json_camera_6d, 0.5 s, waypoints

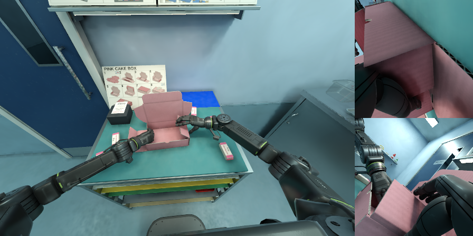R 33 57 628, -74 44 52, -67 -54 -50, 81, tips 13 -10 104, 18 87 105, 3 89 105, -11 90 102, -24 87 86. L -165 95 677, -17 -25 95, -98 13 -14, 0, tips 7 -33 103, 17 -42 104, 5 -43 105, -11 -43 101, -23 -42 91. Base. Head -5 46. Camera 1452, 0 -69 -72
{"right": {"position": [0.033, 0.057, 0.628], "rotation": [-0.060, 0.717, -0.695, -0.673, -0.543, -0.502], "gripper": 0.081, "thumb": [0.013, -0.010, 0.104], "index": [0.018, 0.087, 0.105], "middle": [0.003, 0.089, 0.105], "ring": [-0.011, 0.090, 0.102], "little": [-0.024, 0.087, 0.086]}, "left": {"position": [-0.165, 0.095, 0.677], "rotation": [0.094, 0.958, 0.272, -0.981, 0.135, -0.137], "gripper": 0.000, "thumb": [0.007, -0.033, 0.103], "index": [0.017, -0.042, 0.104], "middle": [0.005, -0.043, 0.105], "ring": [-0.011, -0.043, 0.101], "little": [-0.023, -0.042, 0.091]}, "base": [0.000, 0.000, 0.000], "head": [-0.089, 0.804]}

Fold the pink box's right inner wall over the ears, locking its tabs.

{"right": {"position": [0.041, 0.048, 0.643], "rotation": [-0.065, 0.715, -0.696, -0.562, -0.603, -0.567], "gripper": 0.070, "thumb": [0.013, -0.009, 0.104], "index": [0.017, 0.073, 0.105], "middle": [0.003, 0.071, 0.105], "ring": [-0.010, 0.073, 0.103], "little": [-0.023, 0.074, 0.092]}, "left": {"position": [-0.166, 0.098, 0.685], "rotation": [0.084, 0.938, 0.335, -0.982, 0.135, -0.131], "gripper": 0.000, "thumb": [0.018, -0.070, 0.079], "index": [0.016, -0.024, 0.094], "middle": [0.004, -0.031, 0.099], "ring": [-0.010, -0.040, 0.100], "little": [-0.023, -0.042, 0.091]}, "base": [0.000, 0.000, 0.000], "head": [-0.092, 0.803]}
